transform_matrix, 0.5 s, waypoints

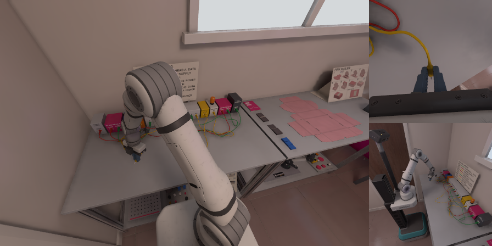R 435 303 79, -14 12 -98, -65 -76 0, 11. Base. Camera 3 132 727, 70 -16 -70, -22 -97 0
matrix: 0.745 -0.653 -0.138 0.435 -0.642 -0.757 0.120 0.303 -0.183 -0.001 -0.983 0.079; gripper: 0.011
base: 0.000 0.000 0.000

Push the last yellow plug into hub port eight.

matrix: 0.240 -0.971 -0.024 0.485 -0.966 -0.241 0.093 0.231 -0.096 0.001 -0.995 0.092; gripper: 0.000
